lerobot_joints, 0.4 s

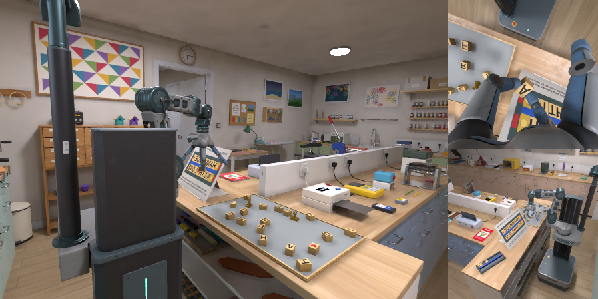R joints 96 -25 -20 123 2 77 -48, 113 -386 198, 0 -1 -100, 91 -42 0, 21, tips 0 -19 158, 114 0 146, 0 20 157, -118 0 144. Torso joints 576. Base. Camera -810 182 417, 79 -60 -13, -60 -80 3
{"j1.pos": 96.1, "j2.pos": -24.8, "j3.pos": -20.3, "j4.pos": 122.9, "j5.pos": 1.9, "j6.pos": 76.9, "j7.pos": -48.1, "grip.pos": 13, "thumb_x.pos": 0.0, "thumb_y.pos": -19.2, "thumb_z.pos": 157.6, "index_x.pos": 114.1, "index_y.pos": 0.0, "index_z.pos": 145.7, "middle_x.pos": 0.0, "middle_y.pos": 20.3, "middle_z.pos": 157.4, "ring_x.pos": -118.0, "ring_y.pos": 0.0, "ring_z.pos": 143.5, "t1.pos": 576.1, "forward.pos": 0.0, "left.pos": 0.0, "turn_left.pos": 0.0}

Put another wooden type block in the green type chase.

{"j1.pos": 93.1, "j2.pos": -26.8, "j3.pos": -22.6, "j4.pos": 123.1, "j5.pos": 0.9, "j6.pos": 79.4, "j7.pos": -39.1, "grip.pos": 3, "thumb_x.pos": 0.0, "thumb_y.pos": -16.2, "thumb_z.pos": 156.4, "index_x.pos": 114.0, "index_y.pos": 0.0, "index_z.pos": 145.8, "middle_x.pos": 0.0, "middle_y.pos": 15.6, "middle_z.pos": 155.6, "ring_x.pos": -117.6, "ring_y.pos": 0.0, "ring_z.pos": 143.7, "t1.pos": 575.4, "forward.pos": 0.0, "left.pos": 0.0, "turn_left.pos": 0.0}
